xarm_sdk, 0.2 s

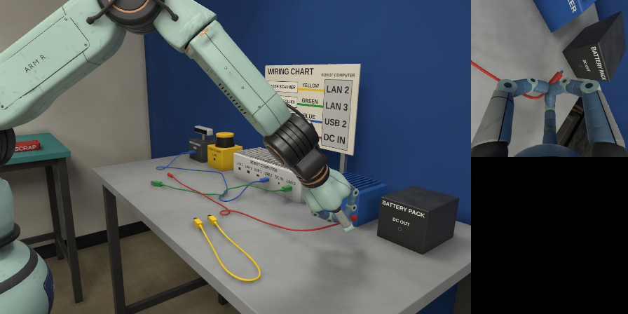R 608 -304 71, 65 -4 -76, 32 -89 31, 1, tips 0 -9 133, 5 3 131, -8 6 133. Base. Camera 18 -729 381, 56 79 -24, 82 -58 0
arm.set_servo_cartesian([608.5, -303.6, 71.2, 157.5, -34.8, 32.8])
arm.set_gripper_position(6)
arm.move_thumb(0.0, -9.0, 133.1)
arm.move_index(5.2, 3.4, 130.7)
arm.move_middle(-8.2, 6.1, 133.2)
base.move(0.0, 0.0, 0.0)

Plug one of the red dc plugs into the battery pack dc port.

arm.set_servo_cartesian([621.6, -343.3, 62.2, 155.8, -36.5, 30.6])
arm.set_gripper_position(0)
arm.move_thumb(0.0, -1.7, 127.9)
arm.move_index(-1.2, -0.6, 126.2)
arm.move_middle(1.2, -0.5, 125.6)
base.move(0.0, 0.2, 0.0)
